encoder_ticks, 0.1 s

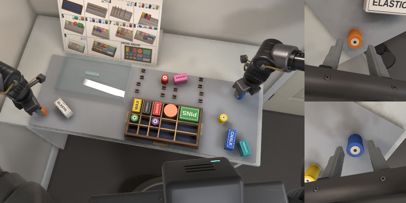R joints 87 38 -122 92 -56 -3 -60, 514 -327 54, 0 0 -100, 41 -91 0, 44. L joints 92 53 -125 84 -57 5 -118, 506 489 80, 0 0 -100, -86 -51 0, 44. Torso joints 816. Base. Camera 103 57 1113, 35 -2 -93, -8 -100 -1
3043,2476,655,3093,1409,2014,1364,44,3091,2655,625,2999,1403,2100,707,44,816,0,0,2048

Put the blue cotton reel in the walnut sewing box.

3039,2477,656,3090,1413,2014,1363,44,3091,2653,625,2995,1403,2101,706,44,816,0,0,2048
